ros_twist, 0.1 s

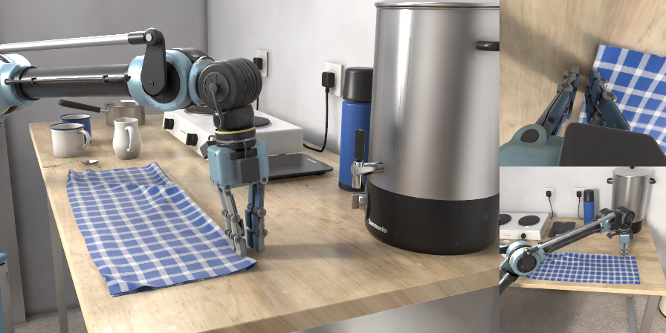R 1211 -125 904, 11 0 -99, -70 -71 -7, 18. Camera 1556 -954 1273, -36 89 -26, 93 38 0

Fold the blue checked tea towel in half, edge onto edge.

twist: {linear: {x: -0.002, y: -0.006, z: 0.091}, angular: {x: 0.00, y: 0.00, z: 0.00}}
gripper: {position: 0.018}
